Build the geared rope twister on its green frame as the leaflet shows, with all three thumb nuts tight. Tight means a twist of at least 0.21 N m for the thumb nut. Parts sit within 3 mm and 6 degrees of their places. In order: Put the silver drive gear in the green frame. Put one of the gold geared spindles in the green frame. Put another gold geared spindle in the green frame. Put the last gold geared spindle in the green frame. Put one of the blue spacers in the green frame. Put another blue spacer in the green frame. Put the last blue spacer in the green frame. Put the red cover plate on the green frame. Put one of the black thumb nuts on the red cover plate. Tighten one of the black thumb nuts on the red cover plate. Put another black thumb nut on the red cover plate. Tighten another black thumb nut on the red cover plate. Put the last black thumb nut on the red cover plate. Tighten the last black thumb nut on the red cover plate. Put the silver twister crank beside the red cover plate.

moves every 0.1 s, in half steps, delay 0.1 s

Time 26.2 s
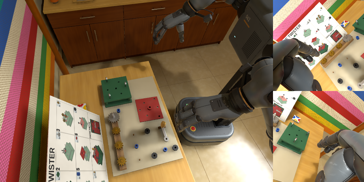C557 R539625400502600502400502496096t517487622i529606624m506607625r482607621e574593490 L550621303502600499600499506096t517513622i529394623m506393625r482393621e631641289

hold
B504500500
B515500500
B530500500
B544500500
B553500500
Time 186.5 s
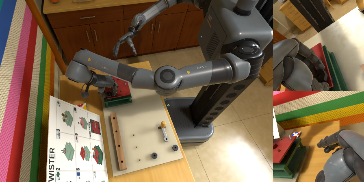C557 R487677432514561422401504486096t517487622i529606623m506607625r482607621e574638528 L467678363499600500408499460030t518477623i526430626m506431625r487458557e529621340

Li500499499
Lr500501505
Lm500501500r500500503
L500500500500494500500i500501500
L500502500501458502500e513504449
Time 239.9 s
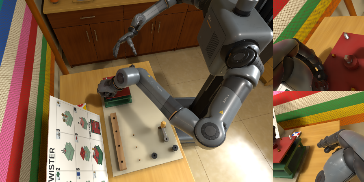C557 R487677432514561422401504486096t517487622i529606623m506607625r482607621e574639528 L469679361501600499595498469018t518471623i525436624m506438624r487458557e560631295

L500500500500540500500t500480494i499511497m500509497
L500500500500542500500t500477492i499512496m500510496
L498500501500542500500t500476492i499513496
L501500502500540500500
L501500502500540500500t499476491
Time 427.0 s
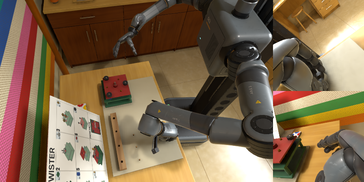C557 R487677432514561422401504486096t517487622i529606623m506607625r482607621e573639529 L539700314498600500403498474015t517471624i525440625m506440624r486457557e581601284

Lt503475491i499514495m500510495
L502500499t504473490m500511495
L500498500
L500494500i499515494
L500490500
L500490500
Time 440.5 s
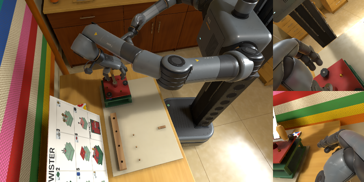C557 R487677432514561422401504486096t517487622i529606623m506607625r482607621e573639529 L476658374498600500403498474047t517485624i526421625m506421624r487460566e530601333

L510466475502488499500
L510468475501486497500
L511474477499486498500i500499500m500499500
L511476479500488500500t500501500
L508480483500492500500
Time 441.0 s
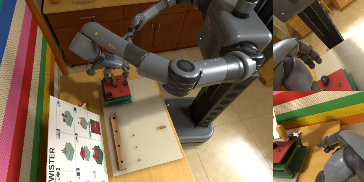C557 R487677432514561422401504486096t517487622i529606623m506607625r482607621e573639529 L479650368498600500407498463060t517491624i527415625m506415624r487460566e534597325

L506486487500496500500
L503494493
hold
hold
L496510509t500495500i500505500m500505500
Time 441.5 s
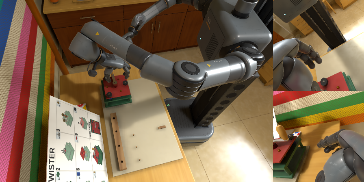C557 R487677432514561422401504486096t517487622i529606623m506607625r482607621e573639529 L480648366498600500408498461060t517491624i527415625m506415624r487460566e535596323

L493520519500502500500t500490500i499510500e488504519
L490528525500504500500i499506500m500505500
L487532529500506500500t500497500i500505500m500505500
L486538530500508500500t500498500m500505500
L486540530500508500500i500503500m500501500
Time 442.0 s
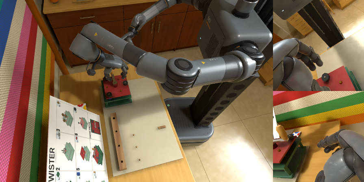C557 R487677432514561422401504486096t517487622i529606623m506607625r482607621e573639529 L477655373499600500406499465043t517483624i526424625m506423624r487460566e531600330

L488542526500506500500t501492498i500505499m500503499r500500499
L489544521t500497500i500503500m500503500r500500501
L493546516501502502500t500496500i500503500m500503500r500500499e492516521
L495546510t500501500i500499500r500500501
L496542505t500501500i500499500m500501500
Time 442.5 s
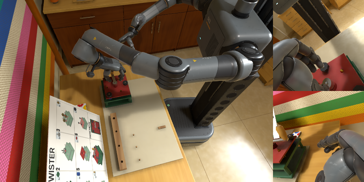C557 R487677432514561422401504486096t517487622i529606623m506607625r482607621e573639529 L474668378499600500405499468034t517478623i526428625m506426624r487460566e529606337

L498538504i500499500
L498530501
L500522500
hold
hold
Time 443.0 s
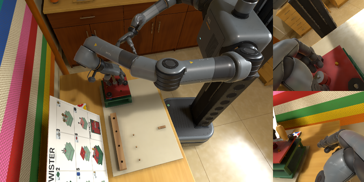C557 R487677432514561422401504486096t517487622i529606623m506607625r482607621e573639529 L474675378499600501405499468036t517479623i526427625m506427624r487460567e528610339

L500500500
L500500500t500495500i500505500m500504500
hold
Li500505500m500504500
Lt500496500i500505500m500504500
Li500505500m500504500
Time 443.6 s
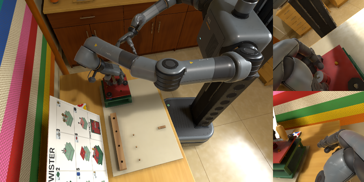C557 R487677432514561422401504486096t517487622i529606623m506607625r482607621e573639529 L474675378498600500405499468027t517475623i525432625m506431624r487460567e528610339

Lt500496500i500505500m500504500
Lt500496500i499505500m500504500
Lt500496500i499505500m500504500
Lt500501500i500501500m500504500
Lt500498499i500502499m500501500
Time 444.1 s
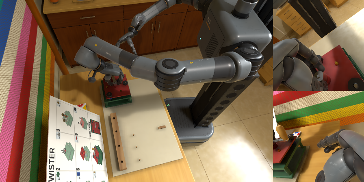C557 R487677432514561422401504486096t517487622i529606623m506607625r482607621e573639529 L474675378498600500405499468018t517472624i525438625m506437625r487460567e528610339

Lt501491498i500505498m500502499r500500499
Lt501484496i499508498m500504498r500500497
hold
Lm500505498r500500497
Lt502488497r500500497
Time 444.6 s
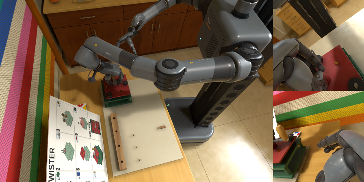C557 R487677432514561422401504486096t517487622i529606623m506607625r482607621e573639529 L474675378498600500405499468016t516470623i525438625m506437624r487460564e528610339

Lr500500497
Li499508497r500500497
hold
Lr500500497
hold
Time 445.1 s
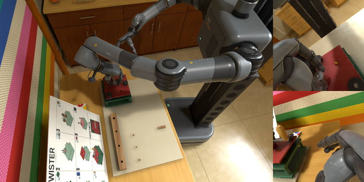C557 R487677432514561422401504486096t517487622i529606623m506607625r482607621e573639529 L474675378498600500405499468016t517470624i525439625m506437624r487460560e528610339

Lt502486496m500505498r500499498
hold
hold
L500500500500504500500m500506498r500499499
L502500499500510500500
L500500500500512500500
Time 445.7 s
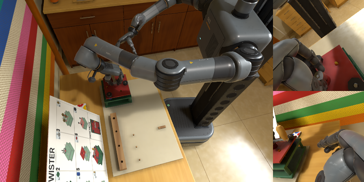C557 R487677432514561422401504486096t517487622i529606623m506607625r482607621e573639529 L474675378498600500405499470016t517470623i525438625m506438624r487458557e528610339

L500500500500512500500
L500500500500512500500
L500500500500512500500
L502500499500512500500
L502500499500512500500
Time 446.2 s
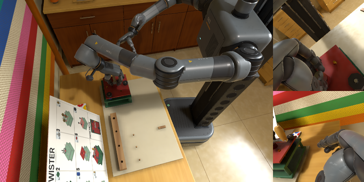C557 R487677432514561422401504486096t517487622i529606623m506607625r482607621e573639529 L474675379499600501402499481016t517470623i525438625m506438624r487458557e527610341

Lt501487497m500505498r500499499
hold
L500500500498496501500
L500500500500490500500t501486496
L502500499500488500500t500487496
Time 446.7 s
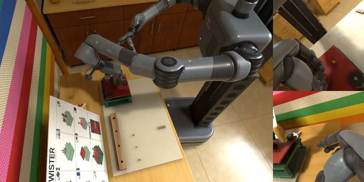C557 R487677432514561422401504486096t517487622i529606623m506607625r482607621e573639529 L474675379498600500401498483016t517470624i525438625m506438624r486457556e527610341

L502500499500488500500
hold
hold
hold
L500498500t501493498i500504499m500503499
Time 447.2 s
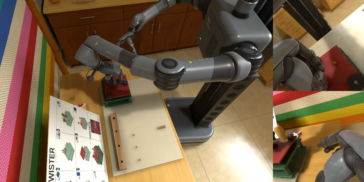C557 R487677432514561422401504486096t517487622i529606623m506607625r482607621e573639529 L474675379498600501403498477016t516470624i525439625m506438624r486457556e528610340

Lt500500501i500501500m500501500
Lt500501500i500499500m500499500
Lt500501500i500498500m500498500
Lt500501500i500498500m500497500
Lt500502500i500497500m500497500
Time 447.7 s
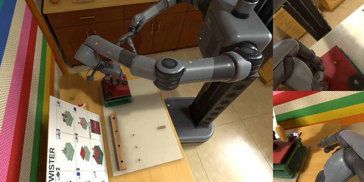C557 R487677432514561422401504486096t517487622i529606623m506607625r482607621e573639529 L474675379498600501403498477020t516473624i525436625m506435625r486457556e528610340

Lt500508500i501491500m500492500r500502504
Lt500509500i501489500m500491500r500503506
Lm500492500r500502508
Lm500496500
Lr500500504
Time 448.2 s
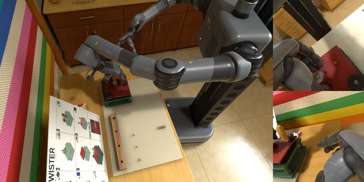C557 R487677432514561422401504486096t517487622i529606623m506607625r482607621e573639529 L474675378498600501403498477040t516481624i526425625m506425625r487460564e528610340

L500496500r500500503
R502496503 L500484500e500488500
R506494506 L502470499t500501500i500499500m500499500
R509490511 L504458495t500506500i501493500m500493500
R512486516e517498508 L508452490t501512500i501488500m500488500
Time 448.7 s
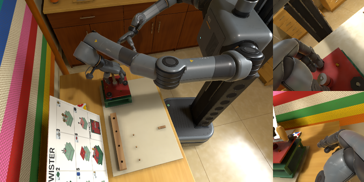C557 R488676434514561422401504486096t517487622i529606623m506607625r482607621e575638529 L474669378498600501403498477044t516483624i526423625m506423625r487460567e528607339

R512484519 L509448485t501513500i501487500m500487500e508468479
R511484517e520500506 L515450479t500500499i500501500m500501500
R511484517 L520454471499496498500t500501500i500500499m500499500
R512486516e520502506 L525462464499494498500t500505500i500495500m500495500
R512484516 L527468460500488500500t500513500i501487500m500487500
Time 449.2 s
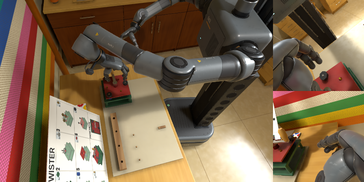C557 R491672438514561422401504486096t517487622i529606623m506607625r482607621e580637531 L479657372498600500403498475063t517493624i527414625m506413625r487460567e532600329

R512486516e519500505 L530476458500484500500t500514500i501487500m500487500
R511484517 L534480453502482499500
R511486517e521504503 L536484452502482499500e539480441
R511486517 L536484452499482498500
R511486517e521504503 L534482453499482498500
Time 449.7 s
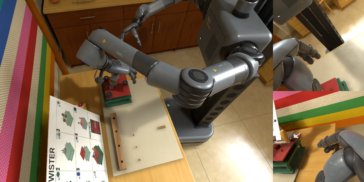C557 R494668443514561422401504486096t517487622i529606623m506607625r482607621e586637533 L487651359498600500409498459089t517507624i528401625m506401625r487460567e542595313

R512484519 L534482453502482499500
R512486519e522504501 L534482453502482499500
R512486516 L534484453499482498500
R512486516e520506502 L533484454499484498500
R509486515 L528486462500486500500
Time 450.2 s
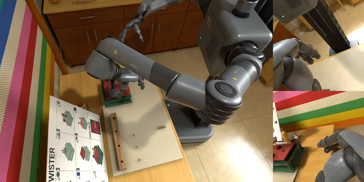C557 R497664448514561422401504486096t517487622i529606623m506607625r482607621e592637533 L496647346498600500417498445090t517507624i528401625m506401625r487460567e554592300

R508488514e515508498 L523486469500488500500
R506492510e512512497 L519488474500490500500
R504496507e509514495 L516494481500494500500
L508496490
L502498496499498498500
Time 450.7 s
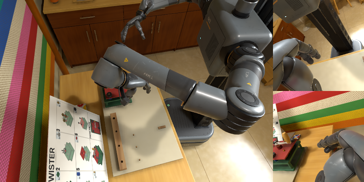C557 R499662450514561422401504486096t517487622i529606623m506607625r482607621e595639533 L501644340498600500421498439090t517507624i528401625m506401625r487460567e561590296

hold
hold
hold
L500500500
hold
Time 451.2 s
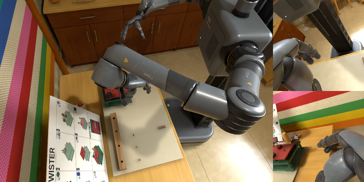C557 R499662450514561422401504486096t517487622i529606623m506607625r482607621e595639533 L501644339498600499422498438090t517507624i528401625m506401625r487460567e561590296

hold
hold
hold
hold
hold
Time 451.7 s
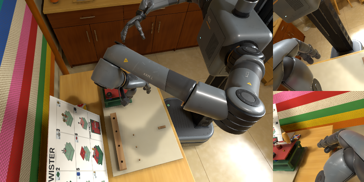C557 R499662450514561422401504486096t517487622i529606623m506607625r482607621e595639533 L501644339498600499422498438090t517507624i528401625m506401625r487460567e561590296

done
